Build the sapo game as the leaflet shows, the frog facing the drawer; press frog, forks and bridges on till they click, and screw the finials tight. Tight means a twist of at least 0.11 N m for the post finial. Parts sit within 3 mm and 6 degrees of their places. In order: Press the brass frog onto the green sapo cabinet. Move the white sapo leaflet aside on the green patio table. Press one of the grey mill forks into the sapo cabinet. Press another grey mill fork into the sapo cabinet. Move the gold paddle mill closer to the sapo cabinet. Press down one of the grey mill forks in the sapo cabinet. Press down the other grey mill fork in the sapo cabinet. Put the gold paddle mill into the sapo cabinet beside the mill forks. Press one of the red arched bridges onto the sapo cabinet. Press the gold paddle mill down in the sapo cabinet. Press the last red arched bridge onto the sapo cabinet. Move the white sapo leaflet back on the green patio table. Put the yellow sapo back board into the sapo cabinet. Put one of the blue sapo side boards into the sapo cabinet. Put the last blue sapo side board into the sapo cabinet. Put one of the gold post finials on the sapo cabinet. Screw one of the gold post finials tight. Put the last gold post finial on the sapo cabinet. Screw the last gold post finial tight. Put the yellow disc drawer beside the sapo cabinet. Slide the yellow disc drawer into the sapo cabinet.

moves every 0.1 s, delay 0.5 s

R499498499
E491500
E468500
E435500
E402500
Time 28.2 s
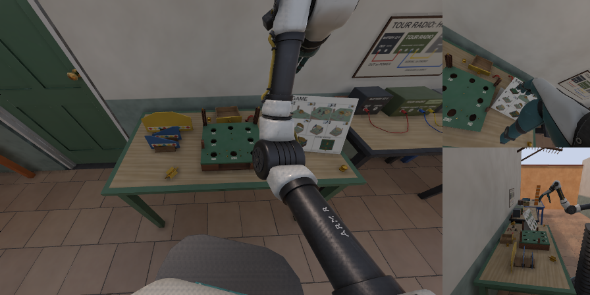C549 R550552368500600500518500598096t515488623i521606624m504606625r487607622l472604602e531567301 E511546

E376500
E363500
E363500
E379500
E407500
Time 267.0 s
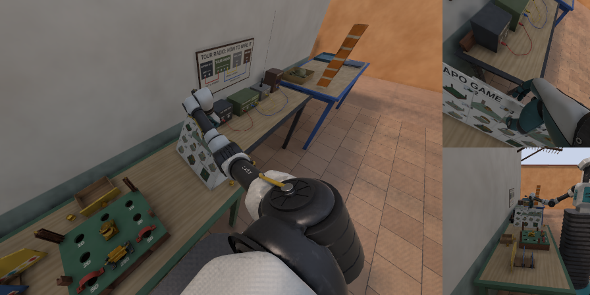C546 R479629413462592489572537559046t515516625i524577625m506578625r490540566l479539560e506594328 E454546

Rt500504500i500495500m500495500
R500498498t500504500i500495500m500495500
Rt500505500i500495500m500495500
Rt500505500i500495500m500495500
Rt500505500i500495500m500495500
Rt500505500i500495500m500495500
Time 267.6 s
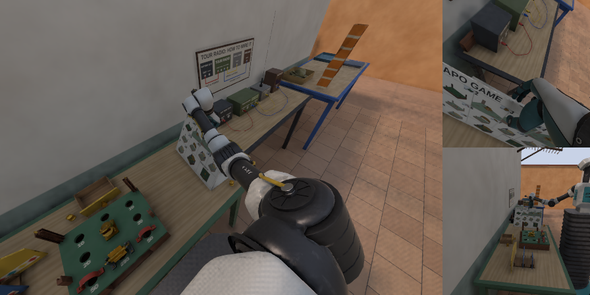C546 R479629412462592489572537559036t515521625i524572625m506573625r490540566l479539560e506595328 E454546

Rt500505500i500495500m500495500
Rt500505500i500495500m500495500
Rt500505500i500495500m500495500
Rt500505500i500494500m500495500
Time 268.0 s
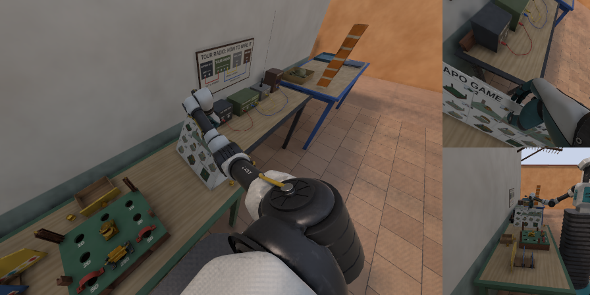C546 R479629412462592489572537559024t515527625i524565625m506566625r490540566l479539560e506595328 E454546

Rt500505500i500494500m500495500
Rt500505500i500494500m500495500
Rt500505500i500495500m500495500
Rt500503499i500497499m500499499
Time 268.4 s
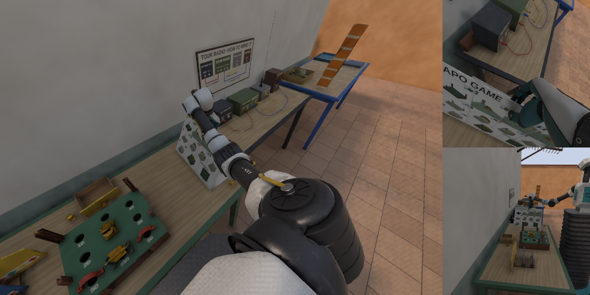C546 R479629412462592489572537559012t515533625i524559626m506560625r490540566l479539560e506595328 E454546

Rt501515494i498492496m499494496r500500498l500500499
Rt502526488i496487493m499489493r500500497l500500497
Rt504532484i496486493m499488493
Rr500500497l501500497
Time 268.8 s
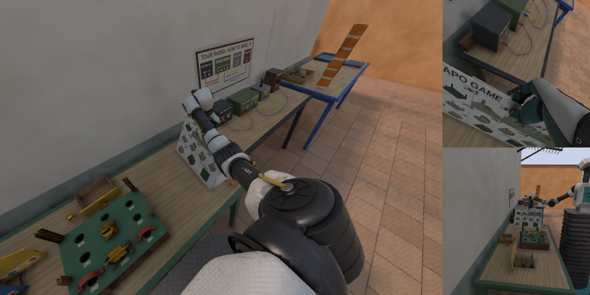C546 R479629412462592489572537559001t515538625i524554626m506554626r490540566l479539560e506595328 E454546

Rt504531485i496484492m499487493r500500497l501501497
Rr500500497
Rr500500497l500500498
Ri501483492r500500497l500500498
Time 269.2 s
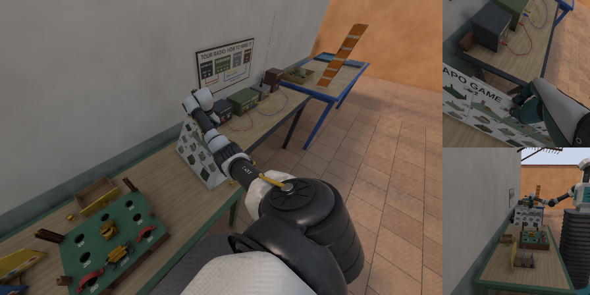C546 R479629412462592488572537559000t515539624i524552626m506552624r490540564l479539558e506595328 E454546

R497496495501500498500
R493492491503500496500
R487489487504500495500t503530485i495485493r500501498l500501499
R483488484506500494500
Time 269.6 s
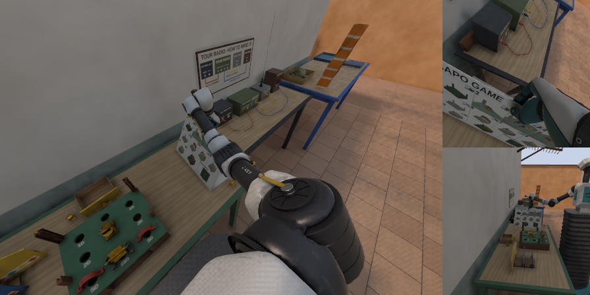C546 R479629412462592489572537559000t513540624i517552625m503552624r490540561l479540554e506595328 E454546

R480487481507500492500
R478487480507500491500t500531485i491485493r499501499l500501499
R477488479507500491500
R478490480507499492500
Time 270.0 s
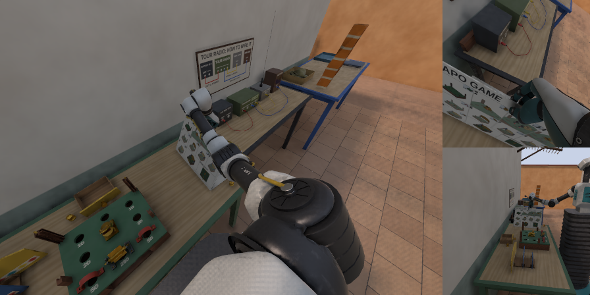C546 R477628411465593491573533560000t517539624i527551625m503551624r491540558l479540553e503596326 E454546

R480486482507499492500i491484492r500502499
R482480485506500493500
R488472490504500496500
R495468494502500498500
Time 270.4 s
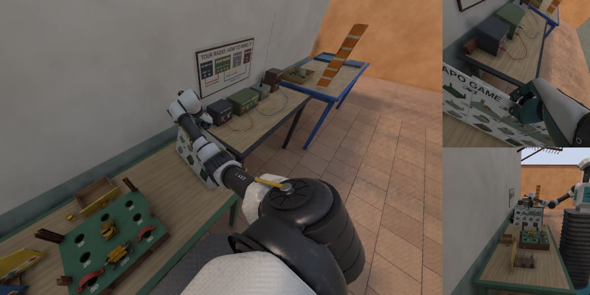C546 R469623404476597499576519562000t517539624i528551625m503551624r490541556l478541551e495600319 E454546

R499467498
R500470499
R500474499
R500479498
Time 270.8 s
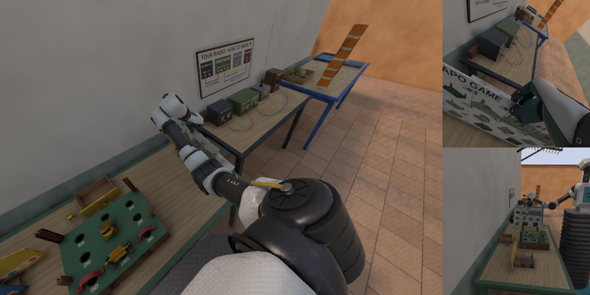C546 R462618398487599508577505564000t516539624i524552626m503551624r490543556l478542551e487599314 E454546

R500485497t501531485i495482491m502486492
hold
Rt500530485m501487493
Rm499489494
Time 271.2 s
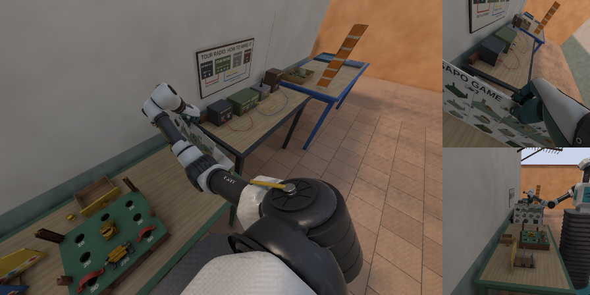C546 R461606398487599509577504564000t516540624i524552626m503551624r490543556l478542551e484595317 E454546

Rm498490495
hold
R500497495500497500500m498488493
R500497492500494500500
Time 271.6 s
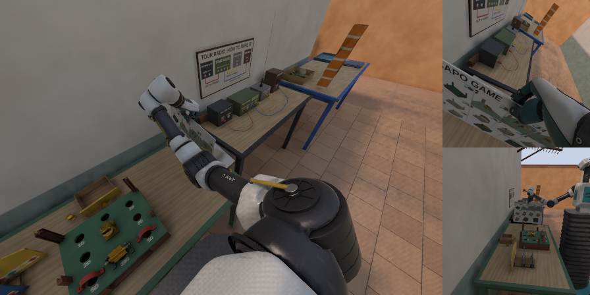C546 R461602397487599509577504564000t516539624i525551625m507551625r490543556l478542551e483593317 E454546

R499497490500491500500t502530485m499486492
R499496489500490500500t503530485i495484492m501484490
R499496488500489500500
R499496488501487500500m500485492
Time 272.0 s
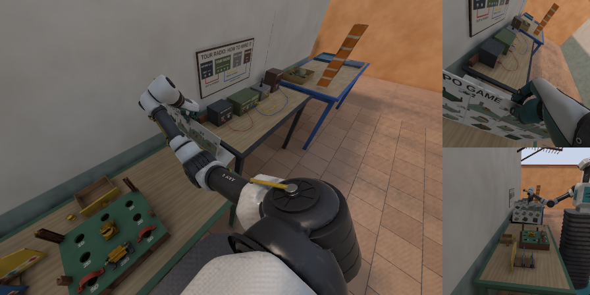C546 R461602397487599509577504564000t514540624i525550625m507553626r490543556l478542551e484594317 E454546

R499498488501486500500m499487493
R499497487500486500500
R499497487500486501500
R499497488500486501500t504530486i498484493m501485492
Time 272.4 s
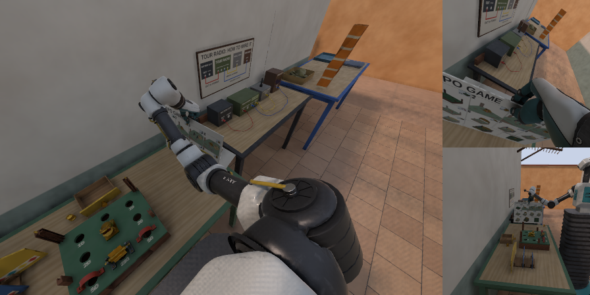C546 R461602394487599507568504573000t514540624i522551625m505553625r490543556l478542551e485598315 E454546

R499498488500486500500
R499497488500486500500i496483492m501485491
R499497488500486500500t504531485i492483491
R499497488500485500500
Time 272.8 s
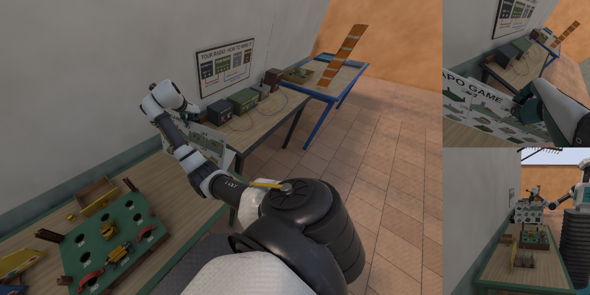C546 R460601389485599504552504585000t513540624i521551625m504552625r490543556l478542551e488603312 E454546

R499497488500486500500t505532484i494485492m499486492
R499496488500486500500t506532484i495486493m498487492
R499497488500486500500t508531485i496487494m499485491
R499497489500486500500m503482488
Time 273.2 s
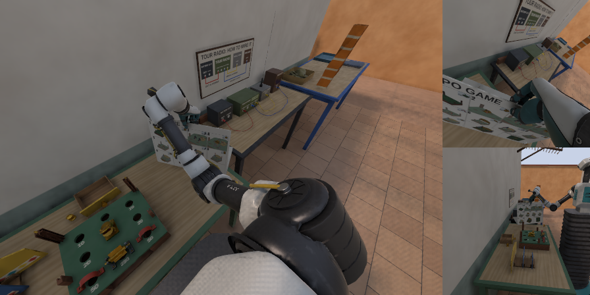C546 R460601385484599501534504594000t513539624i526549625m505553625r490543556l478542551e491606310 E454546

R499498490500486500500i495484492m501484491
R499497490500486500500i492482490m498488494
R499497490500486501500m498487493
R499497490500485501500i494484492
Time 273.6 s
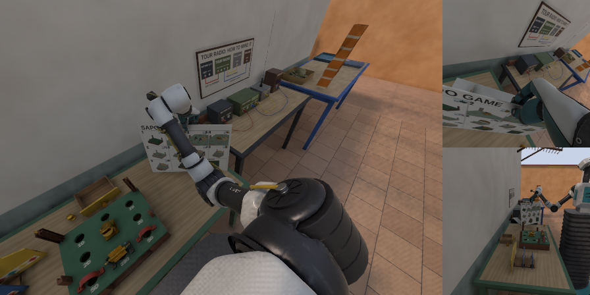C546 R459601381485599498514504599000t511539624i522550625m502553625r490543556l478542551e494609309 E454546

R499497490500485500500t508531485i497486493
R499497490500486500500t511531485m501482489
R498497490500486500500
R498498491500486500500i500485494
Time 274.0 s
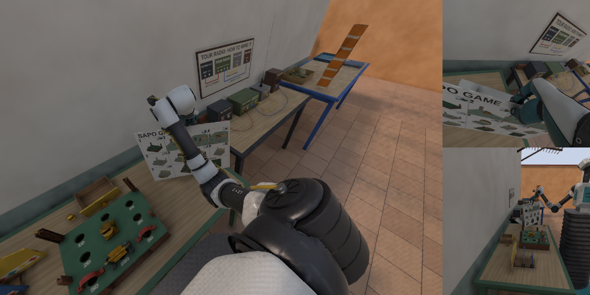C546 R459601377486599495497504600000t513539624i525549625m508553625r490543556l478542551e496610309 E454546

R499498491500486500500i501485493m500486492
R499498491500486501500
R500497491500486501500t507531485i501483492m499488493
R499500492500486500500i497481491m497489494
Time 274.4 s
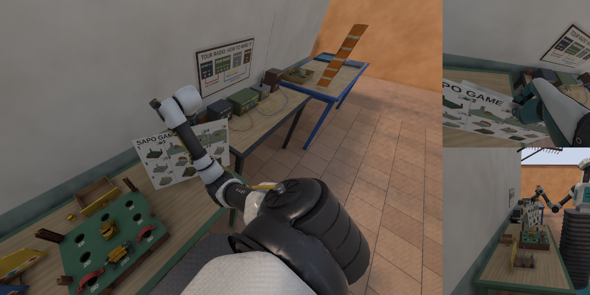C546 R458601373487599492474504596000t511540624i519551625m504552625r490543556l478542551e502612310 E454546

R499507493500488500500
R499514493500491500500t506530485i498483492m498487492
R500519495500495500500i496482491m502484490
R500520497
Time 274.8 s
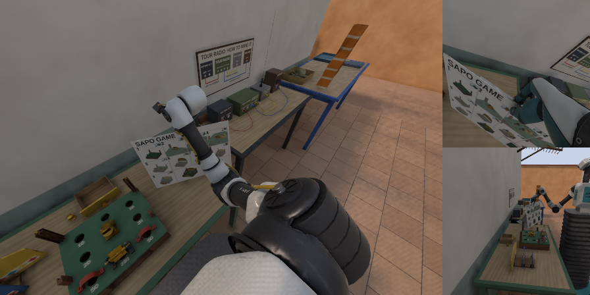C546 R458602370488599489455504589000t516540624i522552626m508551625r490543556l478542551e508612312 E454546

R500518498t505530485m501486491
R500513498i497482492m500487493
R500505499t504531485m499489494
hold
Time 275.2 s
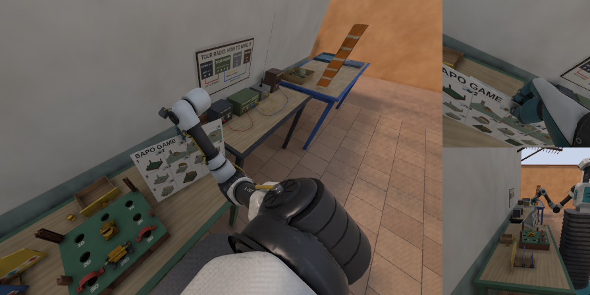C546 R458606368490599488442505581000t515540624i523552626m502552625r490543556l478542551e513615311 E454546

Rt503530485i495481490m500487492
Rm498489493
R500498498
R500502498i496483492m496489494
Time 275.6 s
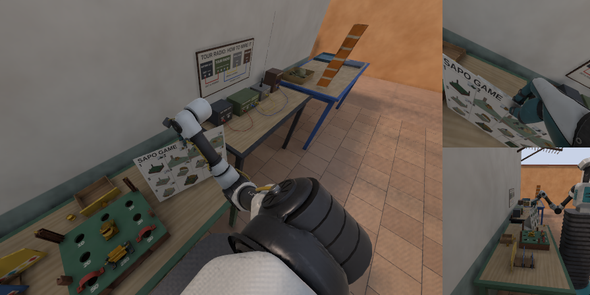C546 R457613368490599487441505581000t516540624i522552626m506551624r490543556l478542551e515617309 E454546

R501507499
R498510503499500499500
R494510509497500497500i495482491m500486491
R489508514495500496500
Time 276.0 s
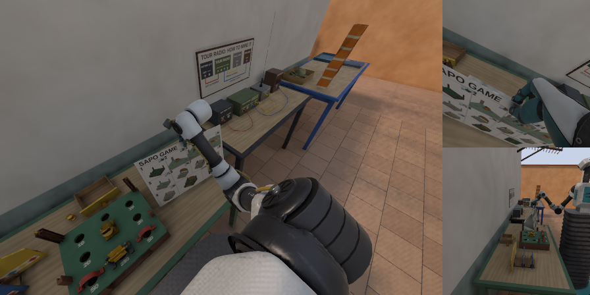C546 R458614368490599487441505581000t516540624i523551625m509552625r490543556l478542551e516617308 E454546

R486506517493500496500
R486505517493500495500
R486504517494500495500
R487505516494500495500t503530485i497483492m499487493
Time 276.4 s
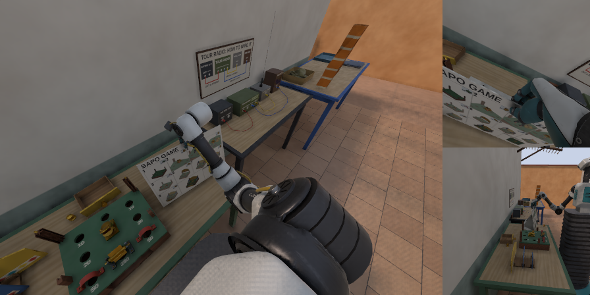C546 R457618369491599486441506581000t515540624i524551626m504552625r490543556l478542551e514617308 E454546

R487506516494500495500
R488506514494500495500m498488493
R488506513494500495500i495482491m496490494
R490506511495500496500
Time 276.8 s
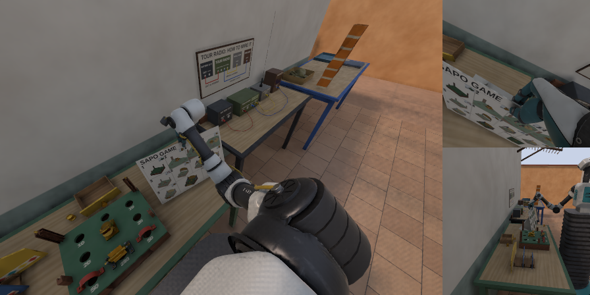C546 R452622376498597476442518579000t515540624i522552626m505552624r490543556l478542551e505611313 E454546

R493505509496500497500m498488493
R497502504i497483492m500486492
hold
R500498498m496489494
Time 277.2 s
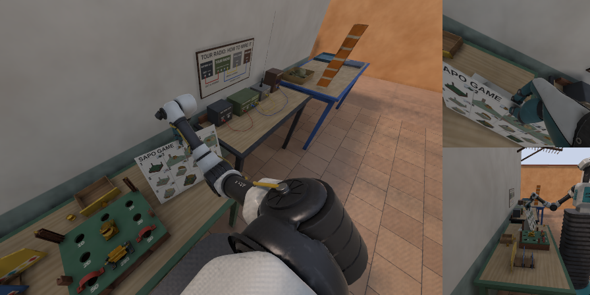C546 R447625383505594467444530577000t516540624i525551626m509551625r490543556l478542551e496602318 E454546

hold
Ri493482491
R499498500500500500500m500487492
R498500503499500499500
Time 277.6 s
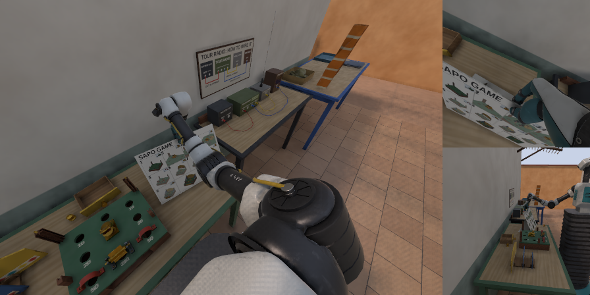C546 R445627386508592462445536575000t516540624i524551626m509551624r490543556l478542551e493598320 E454546

R496502506498500498500
R495503506497500498500m498489494
R495502505497500498500
R496501503498500498500
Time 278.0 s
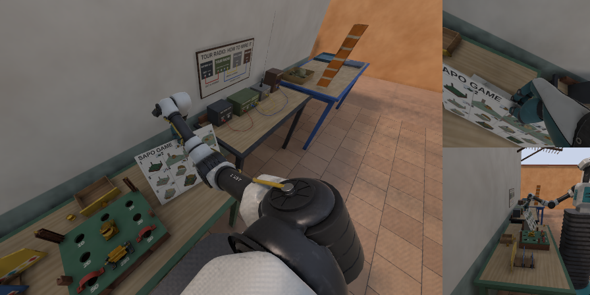C546 R445627386508592463445535576000t516540624i525551626m504552625r490543556l478542551e492597320 E454546

R497500501499500499500
R499499499
R500499498500500500500
hold
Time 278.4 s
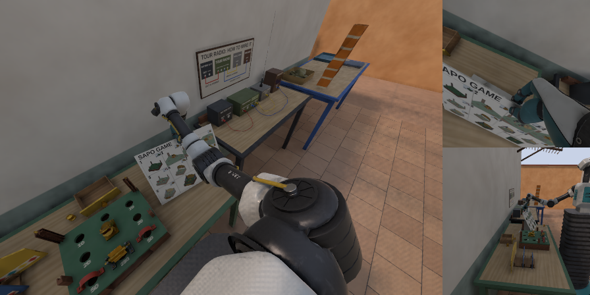C546 R443629389510591459446540574000t517540624i524551626m509551624r490543556l478542551e489591322 E454546

hold
Rt501521491i497488495m497492496
Rt500505498i499497499m499498499
Rt500499500i500502500m501501500
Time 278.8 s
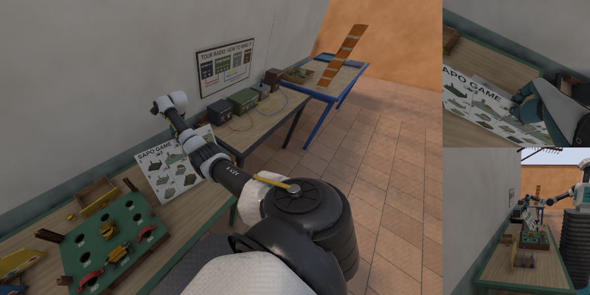C546 R442629390512590458446542573000t516540624i524551626m509552625r490543556l478542551e487589323 E454546

Rt500497500i499504500m501504500
Rt500494500i500507500m501508500r500499501l500500501
Rt499481500i500515499m500521500r500498504l500498504
R500498499500500500500t499480500i500519500m499520501l500499503
Rt499487500i499516500r500499507l501498505
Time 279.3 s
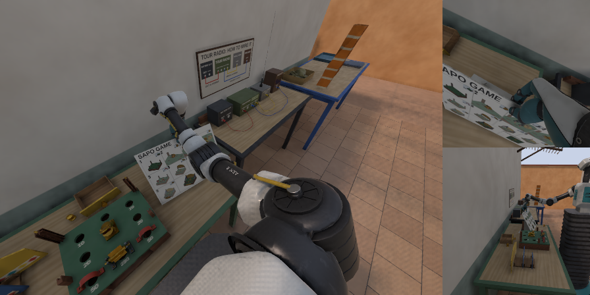C546 R442629390512590458447542573000t517538624i525552626m508552625r490543556l478542551e487589323 E454546

Rt499496499m498505500r500499505l500500503
Rm498501500r500499504l500500503
Rr500500502l500500502
Rr500500502
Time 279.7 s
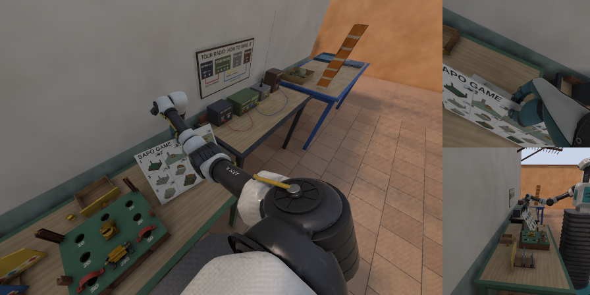C546 R442629389512590458446542573024t516526625i524563625m509567625r490541558l478540553e487589323 E454546

hold
Rl501500501
R499495500
R496485504
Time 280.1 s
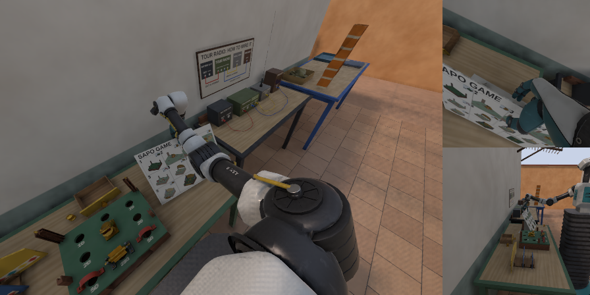C546 R442629390512590457446542573042t515518624i524575625m507575625r490540564l478540557e487589323 E454546

R493476509
R491471512
R490471512
R491475510502501500500
R494482506
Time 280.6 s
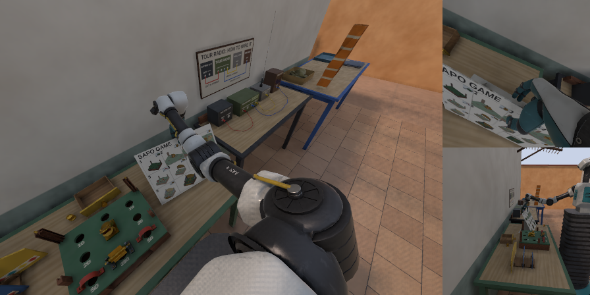C546 R442627391512590457447542573042t515518624i523575625m506575625r490540566l479540559e486587324 E454546

R497491501
R499495499
hold
hold
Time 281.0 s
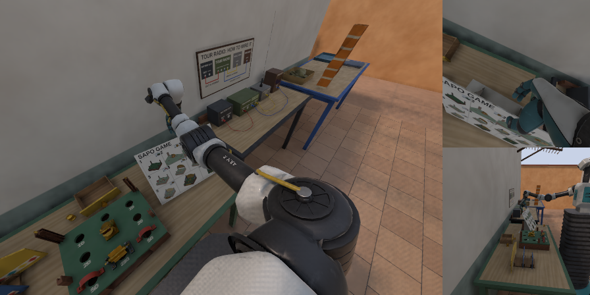C546 R438617396512590458447542574042t515518624i523575625m506575625r490540566l479540559e482572328 E454546

R501498498
hold
B500501500
B501504502
B502511504
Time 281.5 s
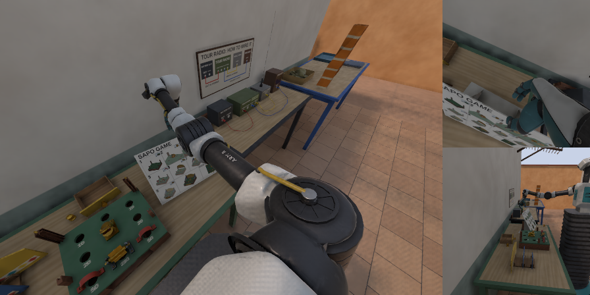C546 R437615397512590458447541574042t515518624i523575625m506575625r490540566l479540559e481568328 E454546

B502518507
B503526510
B504532513
B505539515
B506544517
B507550519
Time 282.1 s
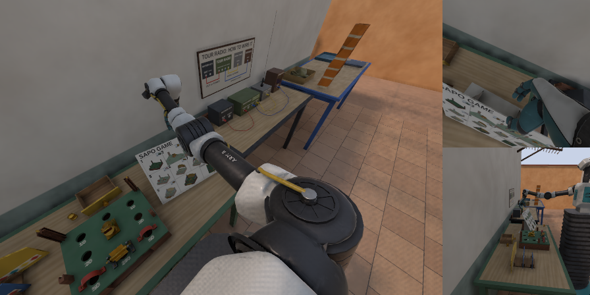C546 R436615397511590458447541574042t515518624i523575625m506575625r490540566l479540559e478568326 E454546

B507555522
B507560523
B508564525
B508567526
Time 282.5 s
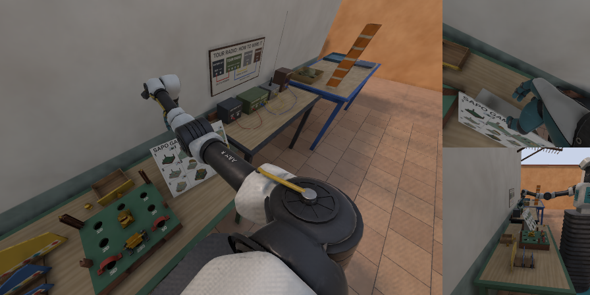C546 R436615396512590458447541574042t515518624i523575625m506575625r490540566l479540559e477568326 E454546

B508569527
B509572528
B509572529
B509574529
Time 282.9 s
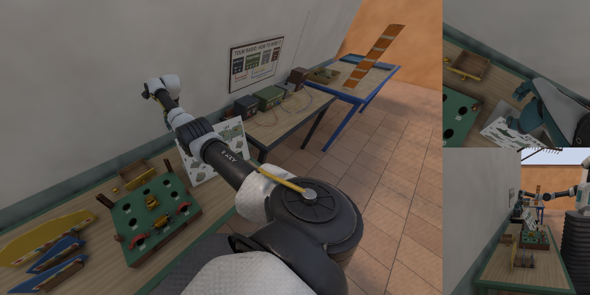C546 R437615397512590458447541574042t515518624i523575625m506575625r490540566l479540559e476568325 E454546

B508574529
B508572528
B508572528
B509569527
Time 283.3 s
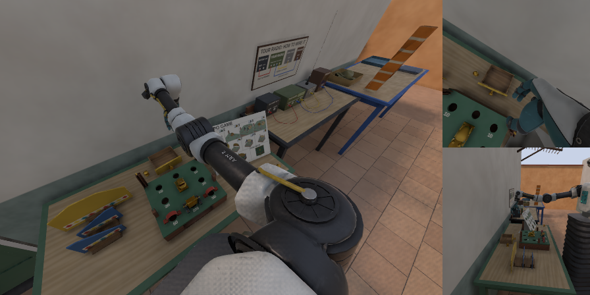C546 R437615397512590458447541574042t515518624i523575625m506575625r490540566l479540559e476568326 E454546

B508567526
B507562525
B507560524
B507554521
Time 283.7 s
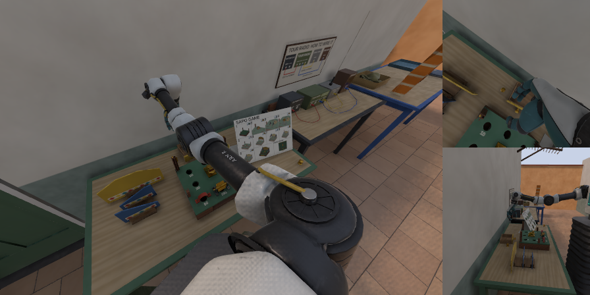C546 R437615397512590459447541574042t515518624i523575625m506575625r490540566l479540559e477569326 E454546

B506549519
B506544517
B505537514
B504531512
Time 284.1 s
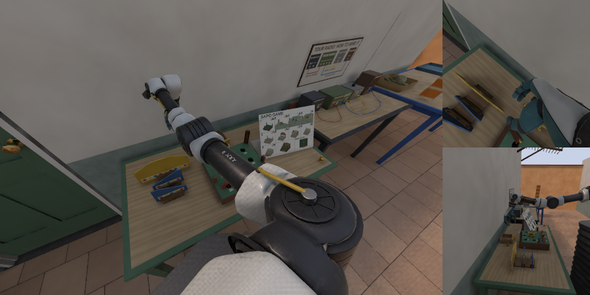C546 R438615397512590458447541574042t515518624i523575625m506575625r490540566l479540559e478568327 E454546

B503524510
B503517507
B502510504
hold
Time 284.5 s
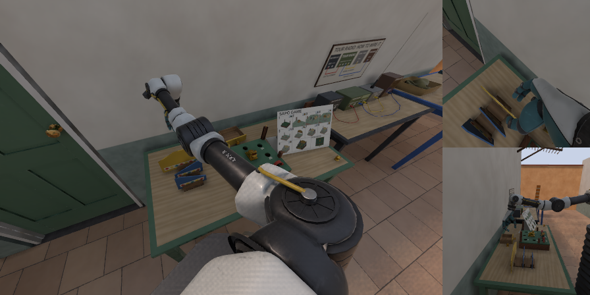C546 R438615398512590459447541574042t515518624i523575625m506575625r490540566l479540559e482568329 E454546

hold
hold
hold
hold
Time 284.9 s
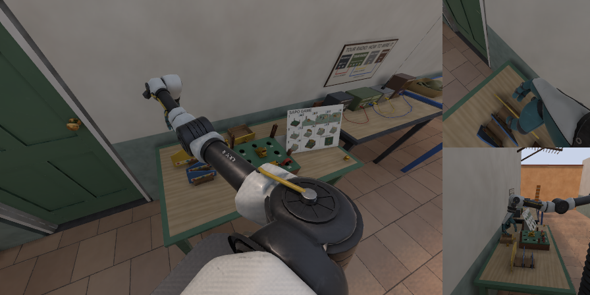C546 R438615398512590459447541574042t515518624i523575625m506575625r490540566l479540559e482568329 E454546

R504505498504501498500t500501501i500497500m500497500
R511512501509502497500t500504500m500498499
R516520501512504496500t501514498i500493499m500493498r500500498l500500499
R518521501514504496500t500505499i500497499m500497499r499500500l500499500
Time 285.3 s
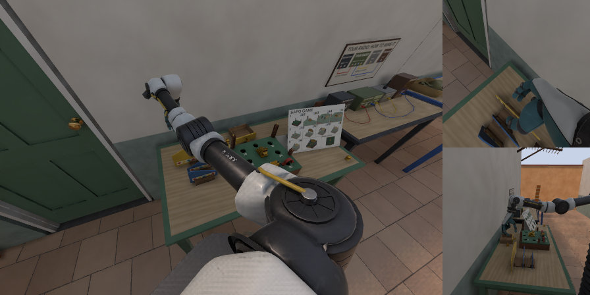C546 R437615397511590458447541574042t515518624i523575625m506575625r490540566l479540559e481568328 E454546

R519524501516504495500t500498501i500501500m500501501r500500501
R519524502516504495500l500500501
R518525501516504495500m500502501
R517525501516505495500
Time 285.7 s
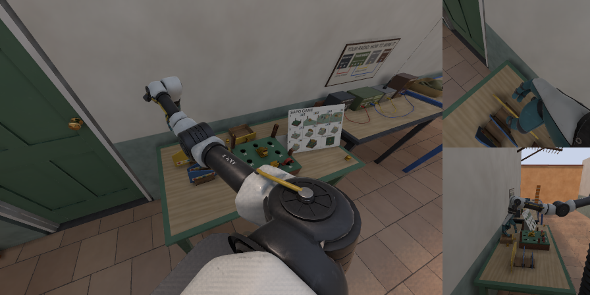C546 R440619398513593466450536578037t515521624i523573625m506573625r490540566l479540559e484580326 E454546

R516527501516505494500
R515525502515504495500
R513520501512503496500
R511515500510502497500
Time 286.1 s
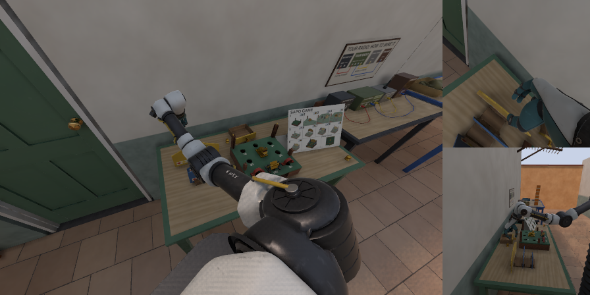C546 R448629400518597485457521588036t515522625i523572625m506573625r490540566l479539559e489597318 E454546

R506507499506501498500
hold
R500498499
hold
